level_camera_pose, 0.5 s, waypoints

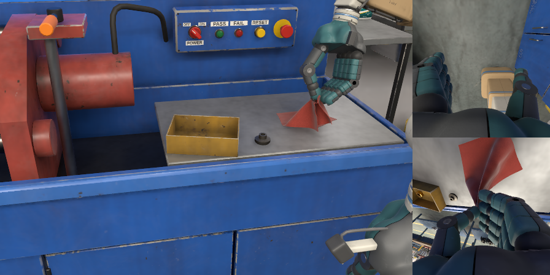R 299 386 987, -25 93 -29, 97 26 2, 0, tips 0 -16 179, 43 5 182, 14 5 182, -14 5 182, -43 5 182. L 243 448 350, 0 100 0, -20 0 98, 156, tips 0 97 180, 43 -93 183, 14 -93 183, -14 -93 183, -43 -93 183. Camera 495, 0 46 89, 100 -1 0
R575597497475593471597526502000t500500500i500500500m500500500r500500500l500500500 L561612337500600500480500598156t500500500i500500500m500500500r500500500l500500500

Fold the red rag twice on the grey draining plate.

R577598496458588476590543499000t500516492i500494497m500494497r500494497l500494497
